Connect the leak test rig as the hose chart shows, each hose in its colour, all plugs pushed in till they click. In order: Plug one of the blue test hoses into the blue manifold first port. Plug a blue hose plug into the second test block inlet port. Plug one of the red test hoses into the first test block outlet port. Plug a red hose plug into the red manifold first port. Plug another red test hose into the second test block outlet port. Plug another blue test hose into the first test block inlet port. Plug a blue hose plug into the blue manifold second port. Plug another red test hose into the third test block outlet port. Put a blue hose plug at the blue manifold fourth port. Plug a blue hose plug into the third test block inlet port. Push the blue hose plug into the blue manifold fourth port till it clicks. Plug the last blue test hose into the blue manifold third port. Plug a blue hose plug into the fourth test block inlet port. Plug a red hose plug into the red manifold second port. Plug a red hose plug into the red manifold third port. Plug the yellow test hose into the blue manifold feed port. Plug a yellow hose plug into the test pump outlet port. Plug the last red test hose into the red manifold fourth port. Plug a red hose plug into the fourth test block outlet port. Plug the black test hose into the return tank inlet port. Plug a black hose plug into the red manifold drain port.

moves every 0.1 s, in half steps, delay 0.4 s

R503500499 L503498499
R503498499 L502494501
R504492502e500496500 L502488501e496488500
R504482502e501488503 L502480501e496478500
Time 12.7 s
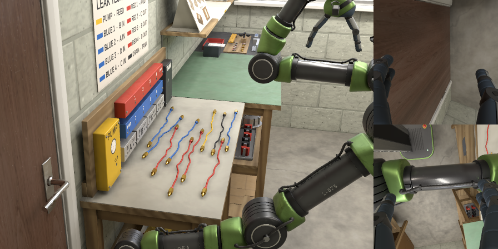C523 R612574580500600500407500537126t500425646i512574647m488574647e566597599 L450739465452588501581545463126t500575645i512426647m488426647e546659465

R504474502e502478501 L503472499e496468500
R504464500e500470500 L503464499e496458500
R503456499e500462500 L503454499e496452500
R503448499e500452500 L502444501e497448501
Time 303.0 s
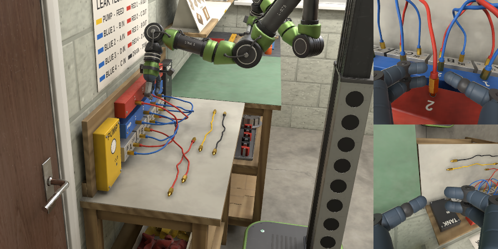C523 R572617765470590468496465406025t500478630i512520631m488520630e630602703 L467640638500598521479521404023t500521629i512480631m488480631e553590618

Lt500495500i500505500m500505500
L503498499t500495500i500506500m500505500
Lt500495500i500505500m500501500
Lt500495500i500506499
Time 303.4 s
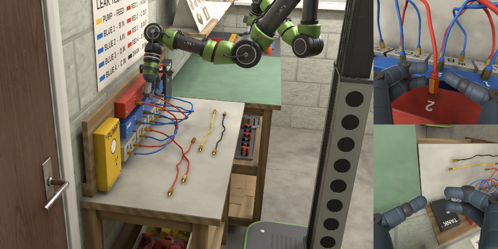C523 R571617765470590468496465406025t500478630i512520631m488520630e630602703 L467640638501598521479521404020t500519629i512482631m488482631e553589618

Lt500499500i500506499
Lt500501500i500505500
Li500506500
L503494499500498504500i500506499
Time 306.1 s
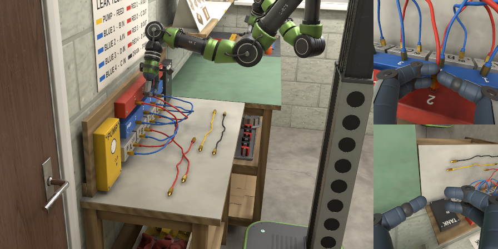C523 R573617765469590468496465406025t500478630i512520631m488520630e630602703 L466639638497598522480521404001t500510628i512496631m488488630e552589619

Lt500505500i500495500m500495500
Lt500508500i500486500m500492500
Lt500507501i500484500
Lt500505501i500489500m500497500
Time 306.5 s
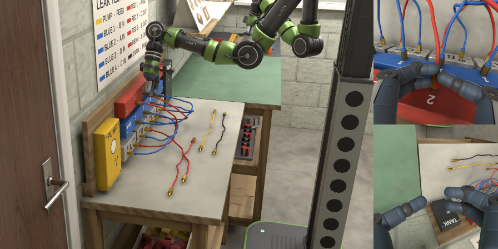C523 R571618765470590468496465406025t500478630i512520631m488520630e630602703 L466638638496597522480521404003t500511628i512496630m488487630e554590618

Lt500503501m500500501
hold
L506490496
L513476490
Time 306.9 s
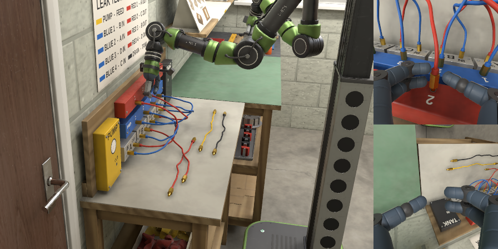C523 R571617765470590468496465406025t500478630i512520631m488520630e630602703 L466639637496597522480521404021t500519629i512483630m488480630e554590618

L519462486
L524456484
L523462488
hold
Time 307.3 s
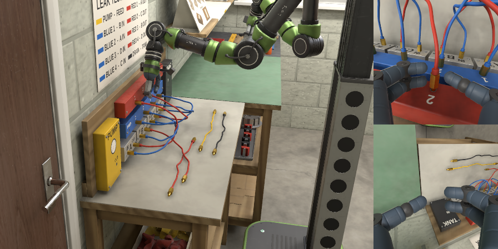C523 R571617765470590468496465406025t500478630i512520631m488520630e630602703 L466638637496597522480521404024t500521629i512480630m488480631e554590618

L506490496
hold
hold
hold
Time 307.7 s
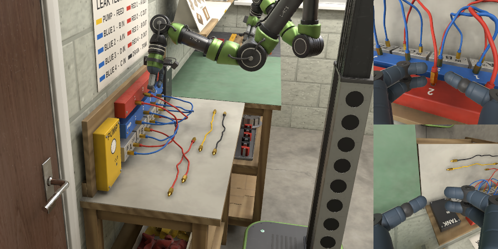C523 R571617765470590468496465406025t500478630i512520631m488520630e630602703 L470631635496597522480521404024t500521629i512480630m488481631e557592617

L494516504499500497500
L484532511498502495500
L481540514499502493500
L484536513
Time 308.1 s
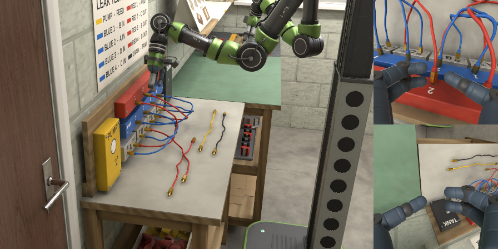C523 R571617765470590468496465406025t500478630i512520631m488520630e630602703 L470631635496597522480521404024t500521629i512480630m488481631e557592617

L490530509
L497524507
L501514503500500500500
hold
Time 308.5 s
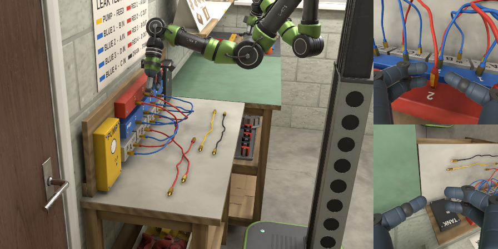C523 R571617765470590468496465406025t500478630i512520631m488520630e630602703 L468636637500598521480521404024t500521629i512480630m488481631e554590618

L503500499
hold
Lt500495500i500505500m500505500
hold
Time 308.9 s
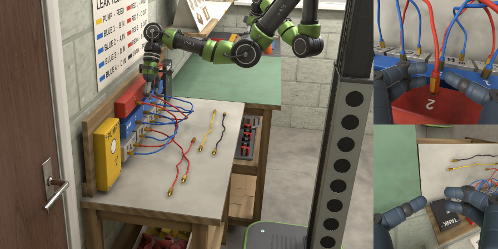C523 R571617765470590468496465406025t500478630i512520631m488520630e630602703 L466640638500598521480521404024t500521629i512480630m488481631e553589619

Lt500495500m500505499
Lt500495500i500505500m500505499
Lt500495500i500505500m500505500
Lt500495500m500500501
L503496499501500503500t500501500i500505500m500499500
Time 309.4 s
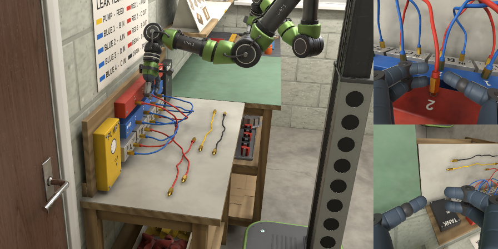C523 R571617765470590468496465406025t500478630i512520631m488520630e630602703 L466640638500598521480521404017t500518629i512483630m488484631e552589619

L503490499501498507500i500505500
L503488499501498507500i500505500
Li500505500
L500494500501500503500t500496498i500501499m500503498
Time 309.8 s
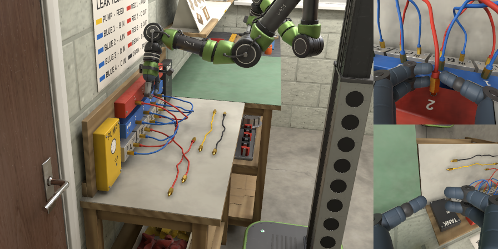C523 R571617765470590468496465406025t500478630i512520631m488520630e630602703 L466640638500598521480521404009t500513630i512488630m488486631e553589619

L496498500t500491495i500504497m500507497
L491498500t500495500i500502500m500505500
L488500502t500502501m500504501
L486498503t500499499i500502499m500502499
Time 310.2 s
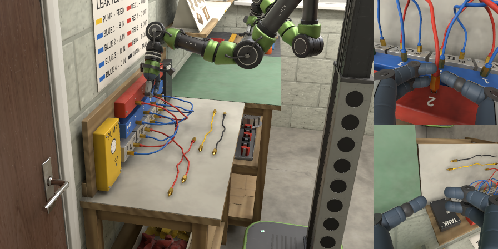C523 R571617765470590468496465406025t500478630i512520631m488520630e630602703 L466639638497598522480521404009t500515630i512494630m488485631e554590618

L481500505t500499499i500501499m500501499
L478502506t500497499i500501499m500502499
L474500504
L472500505
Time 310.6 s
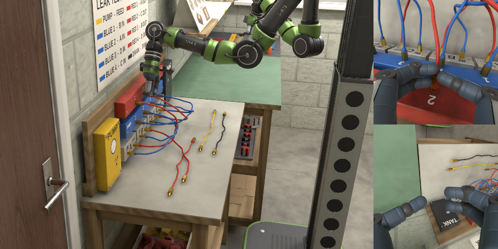C523 R572617765469590468496465406025t500478630i512520631m488520630e630602703 L466638638497598522479521404002t500511628i512495630m488488630e553590618

hold
hold
hold
L487500501
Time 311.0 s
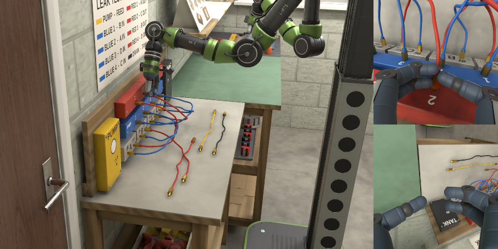C523 R572617765469590468496465406025t500478630i512520631m488520630e630602703 L466639638497598522480521404002t500511628i512496630m488489630e552589619

L499500497t500498500m500502500
L503500499t500499500i500501500m500501500
L503502499t500501500i500499500m500499500
Lt500503500i500498500m500498500
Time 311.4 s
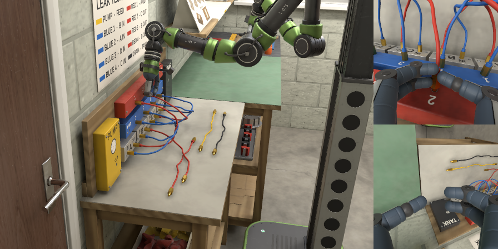C523 R573617764469590468496465406025t500478630i512520631m488520630e630602703 L466639638497598522480521404002t500511628i512495630m488488630e552589619

Lt500504500i500496500m500496500
L500500500t500505500i500494500m500495500
Lt500510501i500488500m500492500
Lt500508501i500485501m500495501
